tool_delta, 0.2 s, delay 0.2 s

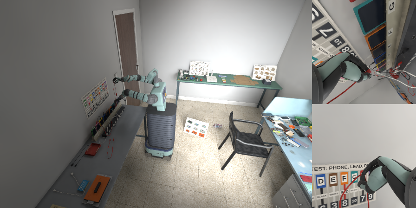R -544 837 1748, -76 56 -32, -59 -40 71, 0, tips 14 32 90, 16 44 91, 5 38 54. L -549 1152 1726, 1 31 -95, 100 0 1, 3, tips 13 -31 105, 18 -47 105, 3 -46 106. Base. Camera 2147, -1 55 83, 100 1 0

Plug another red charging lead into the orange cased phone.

R500500500500500500501t501504498i501496498m500500500 L500500500500500500497t501486494i499509496m500505497 B500500500
